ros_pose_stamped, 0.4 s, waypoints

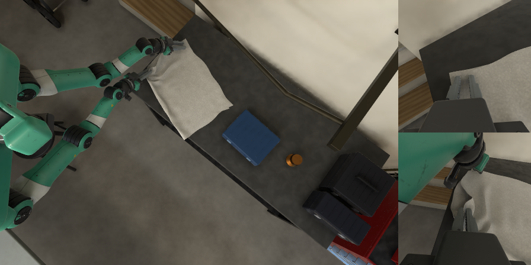R 360 390 48, 52 66 -54, 78 -62 0, 4. L 536 538 18, 68 36 -64, 36 -92 -14, 16. Base. Camera 587 -144 1139, 0 19 -98, 100 -6 -1
right_pose: {position: {x: 0.3602, y: 0.3896, z: 0.0479}, orientation: {x: -0.790, y: -0.382, z: -0.433, w: 0.208}}
right_gripper: {position: 0.0037}
left_pose: {position: {x: 0.5356, y: 0.5383, z: 0.0184}, orientation: {x: -0.895, y: -0.137, z: -0.400, w: 0.141}}
left_gripper: {position: 0.0156}
base: {forward: 0.0000, left: 0.0000, turn_left: 0.000}

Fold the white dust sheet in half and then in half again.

right_pose: {position: {x: 0.3600, y: 0.3893, z: 0.0478}, orientation: {x: -0.790, y: -0.382, z: -0.433, w: 0.208}}
right_gripper: {position: 0.0000}
left_pose: {position: {x: 0.5200, y: 0.5379, z: 0.0241}, orientation: {x: -0.892, y: -0.116, z: -0.424, w: 0.108}}
left_gripper: {position: 0.0206}
base: {forward: 0.0001, left: -0.0001, turn_left: 0.000}
